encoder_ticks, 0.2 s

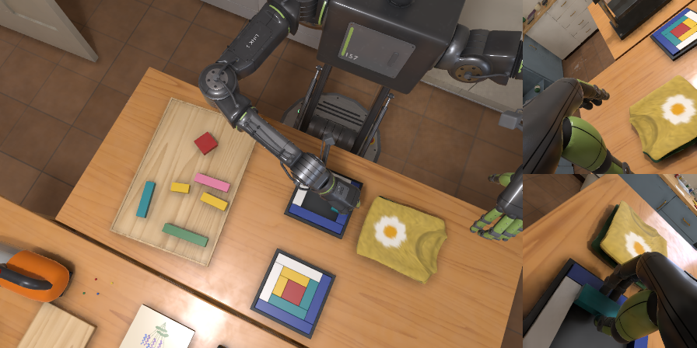R joints 84 20 -91 93 100 -49 -24, 426 85 36, -1 7 -100, -2 100 7, 23, tips 15 26 125, 24 64 125, 6 63 126, -10 43 56, -22 42 51. L joints 4 114 27 119 104 -74 39, 384 329 291, 0 0 -100, -100 0 0, 96, tips 15 12 123, 21 -106 124, 4 -106 125, -13 -107 122, -28 -104 102. Torso joints 373. Base. Camera 692 -32 1014, -24 -12 -96, -41 91 -1
3006,2274,1011,3111,3186,1492,1778,23,15,26,125,24,64,125,6,63,126,-10,43,56,-22,42,51,2099,3343,2354,3402,3233,1208,2492,96,15,12,123,21,-106,124,4,-106,125,-13,-107,122,-28,-104,102,373,0,0,2048

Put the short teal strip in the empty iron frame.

3006,2274,1011,3110,3186,1493,1778,28,15,23,125,24,68,125,6,67,126,-11,43,55,-21,42,51,2099,3342,2354,3402,3232,1208,2492,96,15,12,123,21,-106,124,4,-106,125,-13,-107,122,-28,-104,102,373,0,0,2048
